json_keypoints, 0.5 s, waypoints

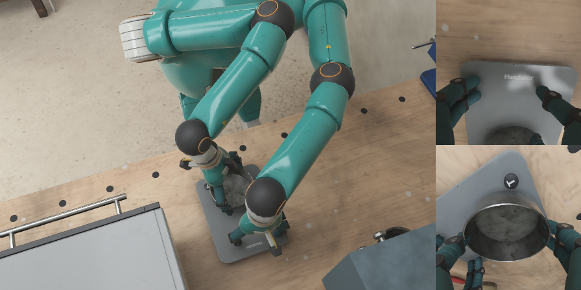R 448 -134 934, 15 30 -94, -89 45 1, 100, tips 0 -61 146, 12 55 147, -12 56 147. L 573 -116 914, 0 1 -100, 0 -100 -1, 76, tips 0 47 146, 12 -46 147, -12 -46 147. Camera 814 -283 1861, -46 15 -88, 32 95 -1
{"right": {"points": [429.9, -170.6, 1046.7, 500.9, -161.1, 933.4, 394.2, -107.3, 934.0], "thumb": [0.0, -61.1, 146.2], "index": [11.5, 55.4, 146.6], "middle": [-11.5, 55.6, 146.6]}, "left": {"points": [573.2, -117.0, 1034.2, 573.5, -163.8, 913.7, 573.5, -68.0, 914.6], "thumb": [0.0, 47.0, 145.7], "index": [11.5, -45.9, 146.6], "middle": [-11.5, -45.9, 146.6]}}

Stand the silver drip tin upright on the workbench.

{"right": {"points": [419.5, -209.7, 1078.4, 484.1, -196.8, 965.2, 390.7, -149.7, 965.7], "thumb": [0.0, -50.5, 147.3], "index": [11.5, 45.6, 146.9], "middle": [-11.5, 45.6, 147.6]}, "left": {"points": [573.3, -117.5, 1031.0, 573.5, -164.2, 910.3, 573.5, -67.6, 911.6], "thumb": [0.0, 47.0, 144.9], "index": [11.5, -46.6, 146.7], "middle": [-11.5, -46.6, 146.6]}}
